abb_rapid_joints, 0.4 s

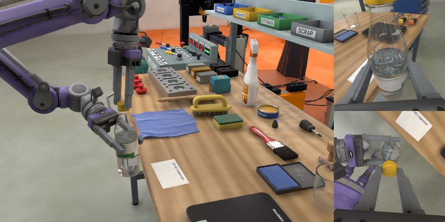R joints -21 29 72 -5 92 166, 501 4 1108, -13 -9 -99, 58 -82 0, 31. L joints 0 16 135 70 56 95, 510 -6 985, 52 -78 -35, -83 -56 0, 59. Torso joints 300. Camera 441 -743 1415, 21 89 -41, 97 -24 -2
T_ROB_R: MoveAbsJ [-20.8,29.3,72.1,-4.6,92.5,165.8], vmax, fine, tool0;
T_ROB_R: g_MoveTo 30.5;
T_ROB_L: MoveAbsJ [0.3,16.3,135.2,70.3,56.2,95.3], vmax, fine, tool0;
T_ROB_L: g_MoveTo 59.2;
Set_torso [299.6];

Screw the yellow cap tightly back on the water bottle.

T_ROB_R: MoveAbsJ [-20.7,29.1,72.6,-4.4,92.4,166.6], vmax, fine, tool0;
T_ROB_R: g_MoveTo 0.0;
T_ROB_L: MoveAbsJ [0.2,15.8,135.4,70.5,55.2,95.5], vmax, fine, tool0;
T_ROB_L: g_MoveTo 49.4;
